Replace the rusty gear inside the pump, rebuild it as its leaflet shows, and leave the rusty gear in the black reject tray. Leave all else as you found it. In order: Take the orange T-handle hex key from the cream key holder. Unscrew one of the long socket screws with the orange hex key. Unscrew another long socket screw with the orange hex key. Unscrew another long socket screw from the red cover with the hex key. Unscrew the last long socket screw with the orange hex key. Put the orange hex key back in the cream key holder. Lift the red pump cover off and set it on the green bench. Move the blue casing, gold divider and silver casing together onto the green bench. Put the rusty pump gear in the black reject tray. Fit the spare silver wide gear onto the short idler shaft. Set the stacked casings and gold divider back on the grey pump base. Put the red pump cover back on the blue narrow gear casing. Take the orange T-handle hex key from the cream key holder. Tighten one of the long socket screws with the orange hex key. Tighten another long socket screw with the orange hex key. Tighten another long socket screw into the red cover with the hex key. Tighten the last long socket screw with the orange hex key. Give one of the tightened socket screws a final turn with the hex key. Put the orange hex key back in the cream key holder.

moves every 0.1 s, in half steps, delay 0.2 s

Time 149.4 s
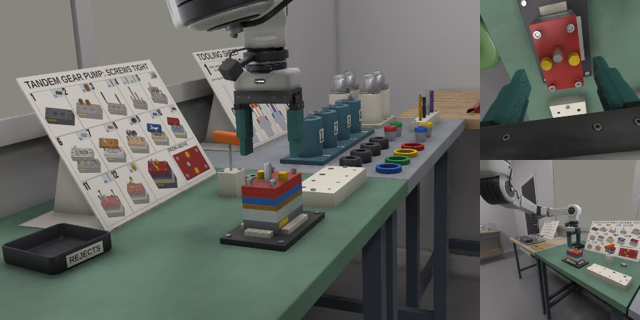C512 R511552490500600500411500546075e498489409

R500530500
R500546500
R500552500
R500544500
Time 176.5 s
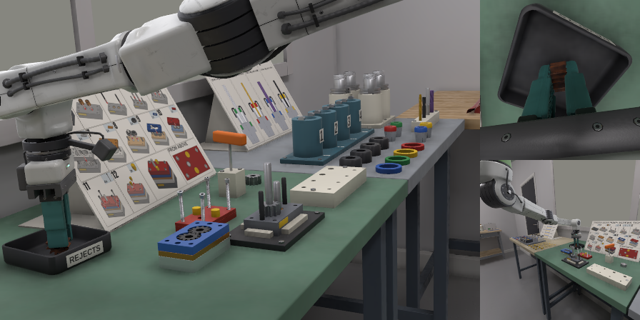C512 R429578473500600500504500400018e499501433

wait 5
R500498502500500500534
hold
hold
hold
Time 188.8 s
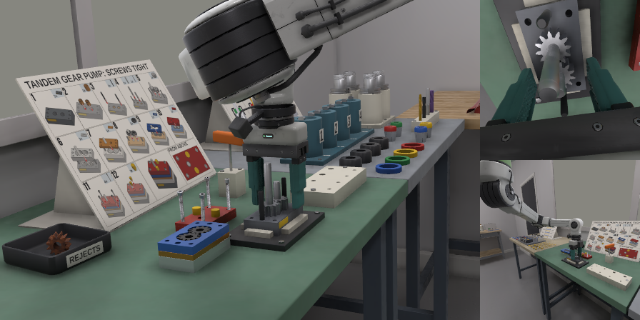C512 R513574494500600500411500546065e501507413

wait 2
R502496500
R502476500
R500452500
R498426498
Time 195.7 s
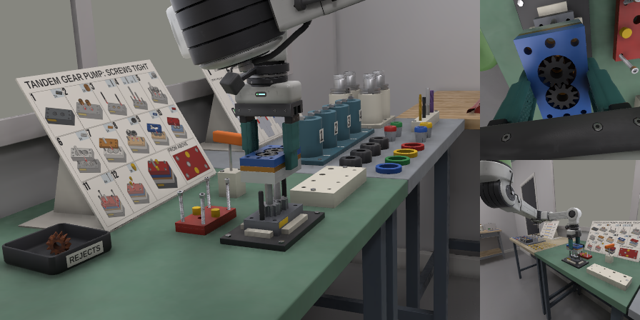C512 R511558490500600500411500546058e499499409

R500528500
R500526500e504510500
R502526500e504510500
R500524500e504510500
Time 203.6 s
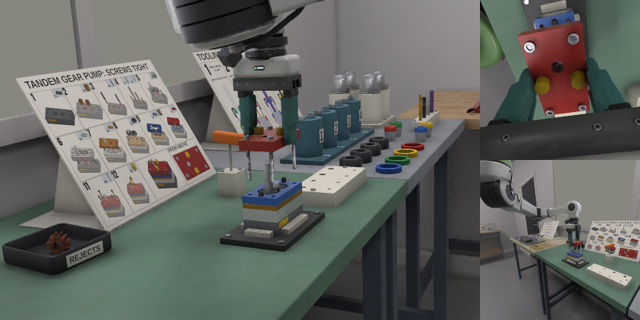C512 R511548490500600500411500547058e498494409

R500534500
R502532500
R500532500
R500532500
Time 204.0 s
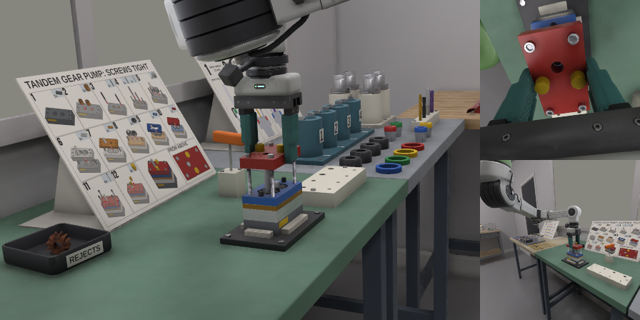C512 R511555490501600500411500546058e499497408

R500532500
R500526500
R500518500
R502508500
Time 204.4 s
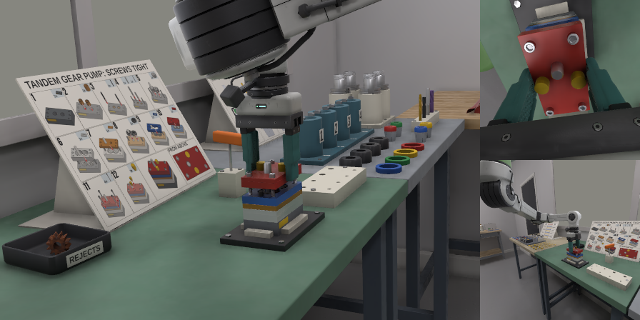C512 R511562490501600500412500547058e500501408

hold
hold
hold
R500500500500498500517
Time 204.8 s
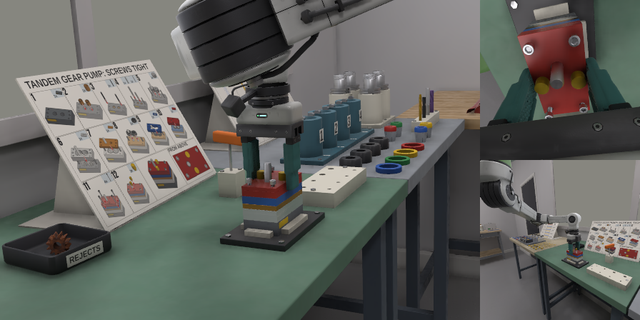C512 R511565490500600500411500547058e500502408

hold
R500500500500500500500
hold
hold
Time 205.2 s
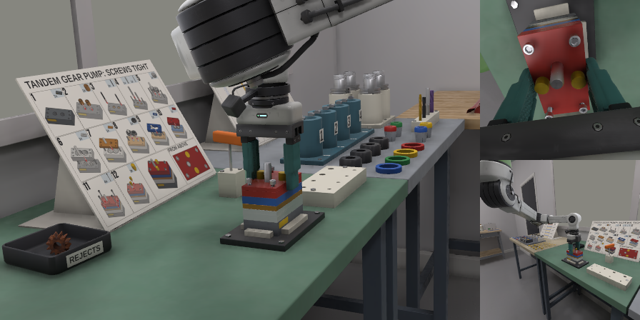C512 R511565490500600500411500546058e500502408

hold
hold
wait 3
R500488500
R500466500
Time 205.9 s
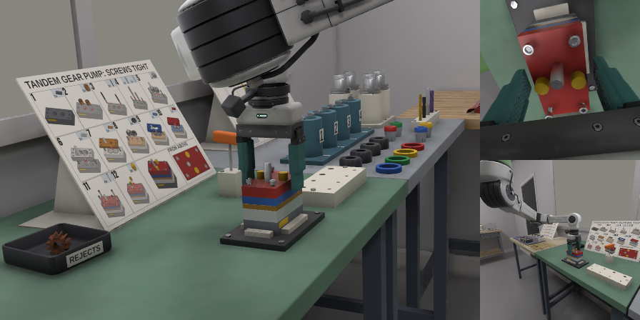C512 R511565490500600500411500546075e501503408

R499446508500496500500e489470509
R494436521500486500500e485462524
R487444544500472500500
R478464569500456500500
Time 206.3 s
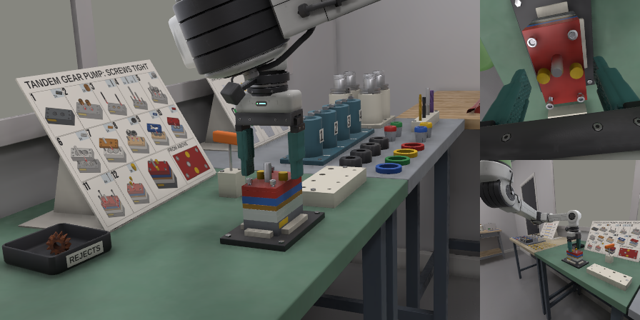C512 R511559491500600500411500545075e499499409

R474482588500444500500
R471492596500436500500
R469496598500434500500e503498596
R469498600500434502500e507492596
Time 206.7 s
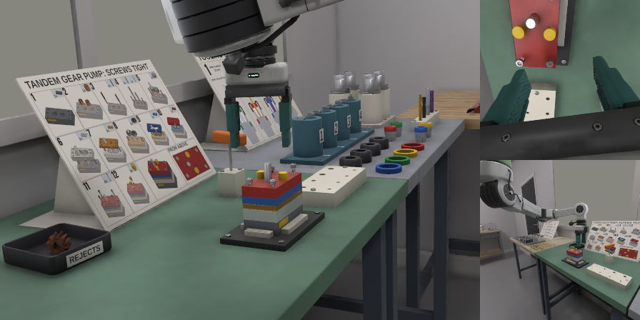C512 R506550504500600500401500517075e497496422

R469496600500434502500e511488597
R469496600500434502500
R469496596502438502500
R472496588502442502500
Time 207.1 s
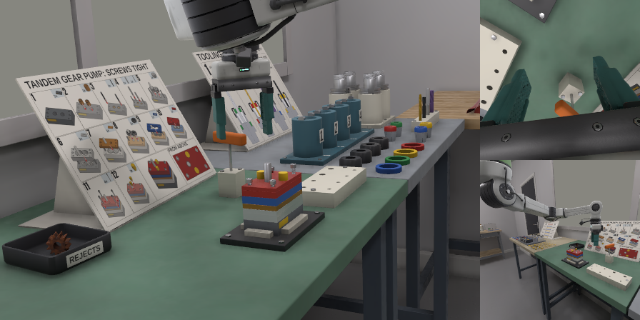C512 R500550526500600499405500468075e498494443

R476498569500452502500
R483498548500468502500
R489498527502482502500
R495498511
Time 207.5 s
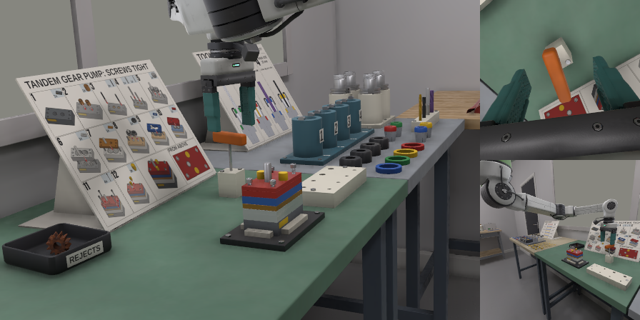C512 R494549544501600499427500432075e504492462

hold
hold
R500500500
R502508498500500500463
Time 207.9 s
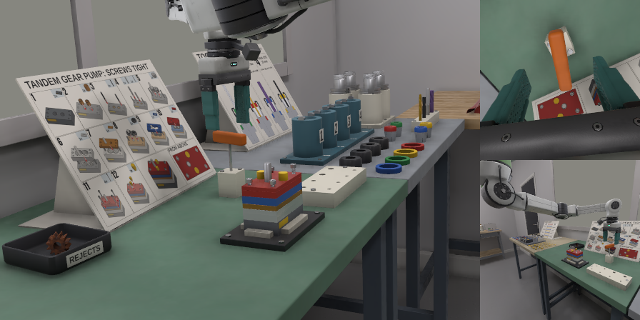C512 R493549548500600500433500426075e505492466

R504522496
R504538496
R504552498500502500500e504518500
R502558498e506522501
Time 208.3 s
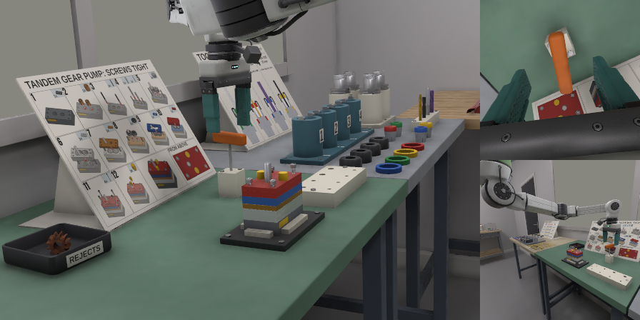C512 R493551547500600500433500426075e505493465

R500556500
R500550500
R502538500
R500522500
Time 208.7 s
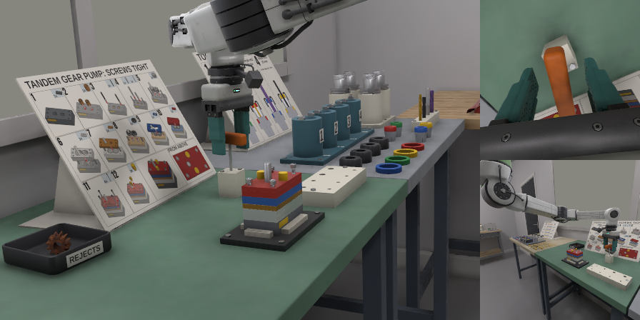C512 R493563547500600500432500427052e507498465

hold
R500500500
hold
hold
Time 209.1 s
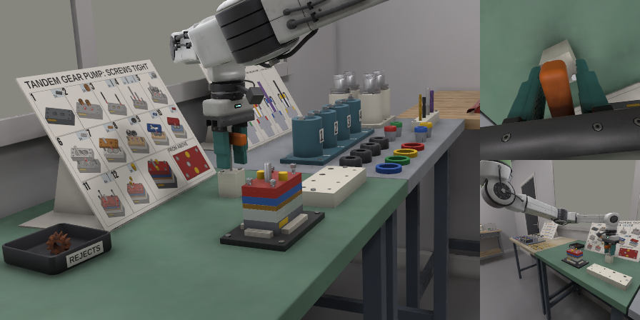C512 R493568547500600500432500427038e508501466

R500500500500500500462
hold
hold
hold
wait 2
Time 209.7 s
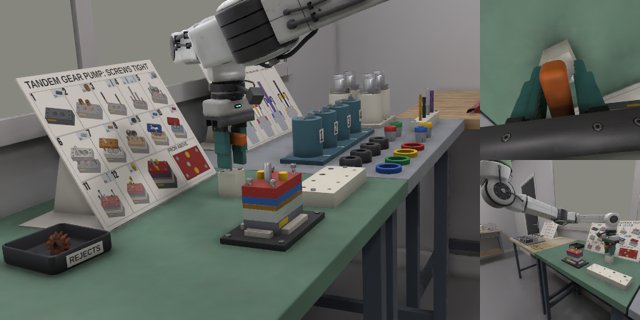C512 R493568547500600500432500427029e508501466

hold
hold
R500486500
R500464500
R500438500
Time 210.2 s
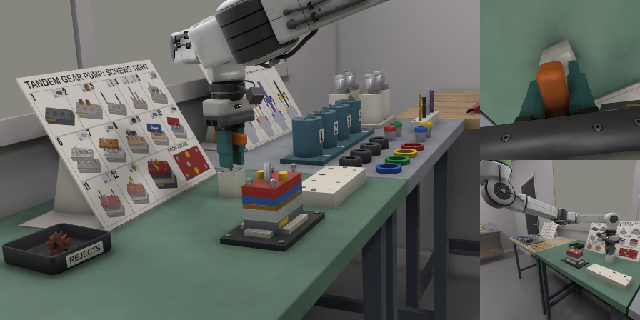C512 R493568547500600500432500427022e508501466

R500414500e485456496
R503402494500492500500e481448494
R510402483500482500500
R518422466500466500500
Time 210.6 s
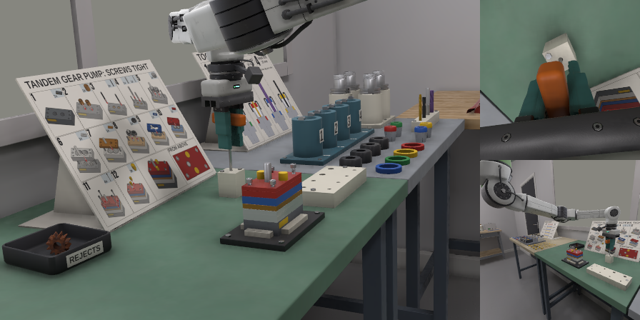C512 R493556547500600500432500427022e506496465

R529448450500446500500
R535474438498432498500
R538490431498428498500e485520439
R538498429500426498500e485514437
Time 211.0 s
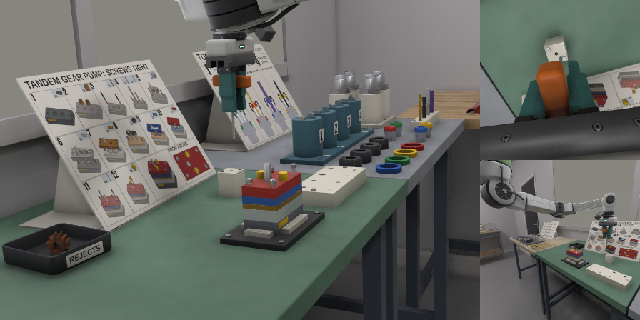C512 R497540540499600501453500412022e501490458

R538502429500424500500e485502435
R540502429500424498500e485488435
R540502429500424498500e489492439
R538502429500424498500e493500440
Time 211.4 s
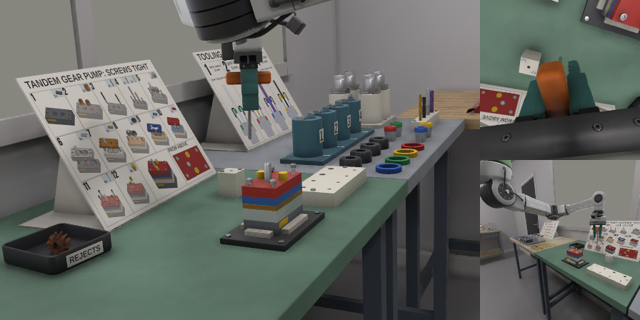C512 R506538523499600500512501401022e497491440

R538502431500424498500e493490440
R538502431500426498500e495490440
R537502433498430498500
R530500444500440498500
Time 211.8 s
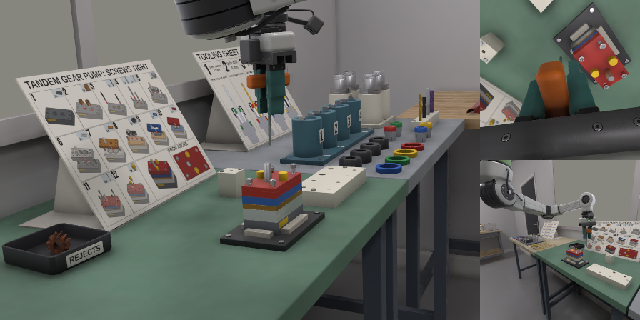C512 R514539509499600500563501422022e495490427

R522500461500458500500
R512500479500476500500
R505500491
hold
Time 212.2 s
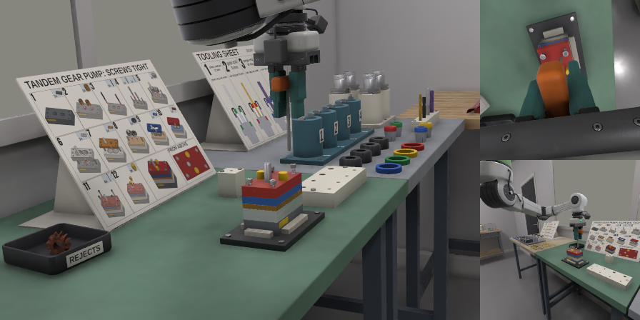C512 R520539499500600501587501450022e496493420

hold
hold
R500512502
R500524502
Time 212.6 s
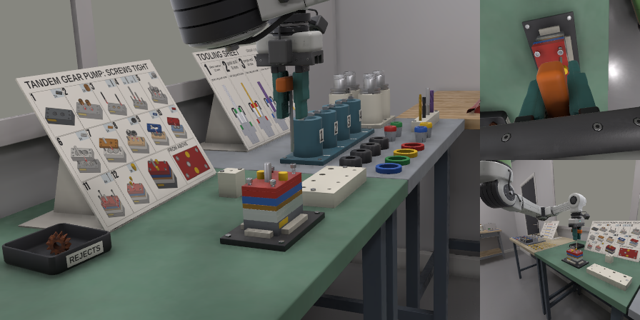C512 R520539497500600500589500454022e496493419

R500524500
R500518500
R502512500
R500508500
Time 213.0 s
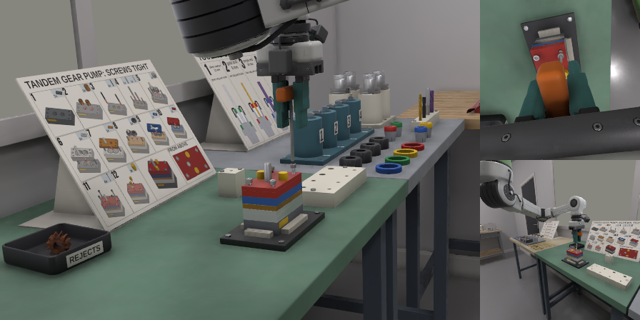C512 R520543498500600500588500453022e497496419

R500502502
hold
R502498504
hold
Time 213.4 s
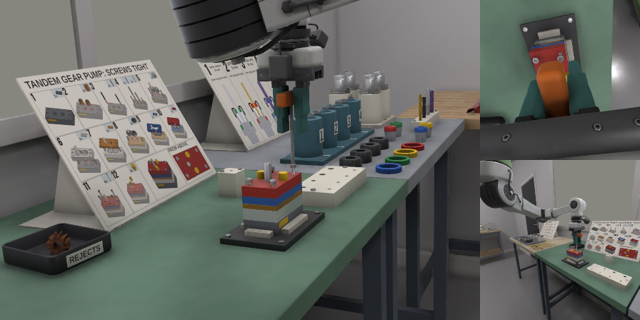C512 R520545498500600500588500453022e497497419

hold
R500500502
hold
hold
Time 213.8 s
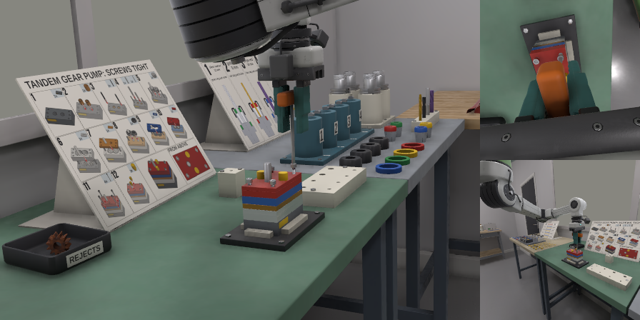C512 R520545498500600500588500453022e497497420

R502498502
R502496502
R500492500
R500490496
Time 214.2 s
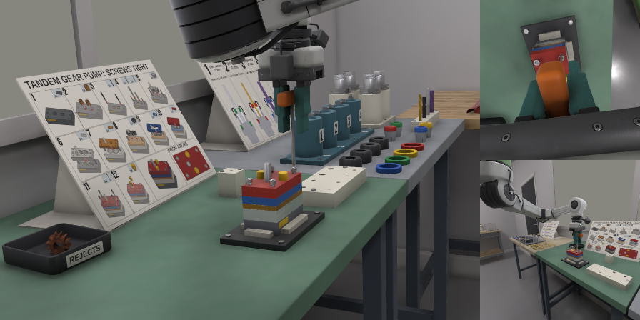C512 R521545499500600500588500453022e497497420

R500488496
R500488498e498488500
R500492498e498488500
hold
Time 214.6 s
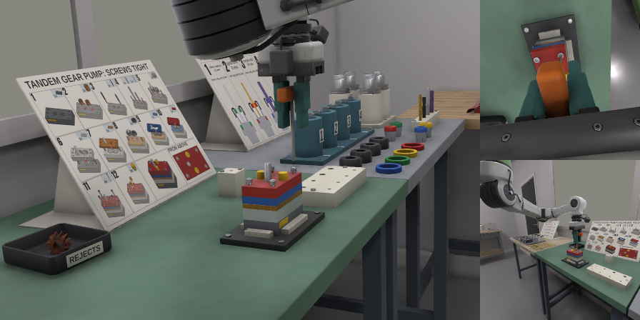C512 R521543498500600500588500453022e497496420

hold
hold
R500506500500498500500
R500514500500496500500
R500518500
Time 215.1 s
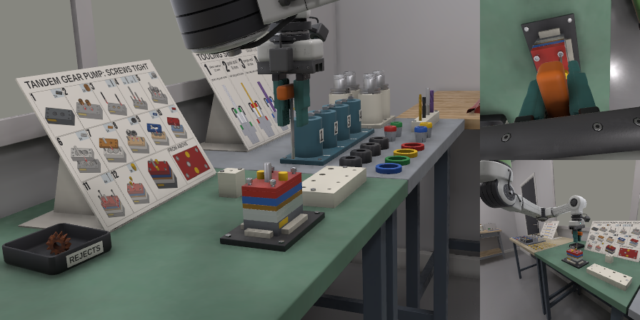C512 R520542498500600500589500453022e497495420

R500516500500498500500
R500512500
R500510500500504500500
R502506500500530500500
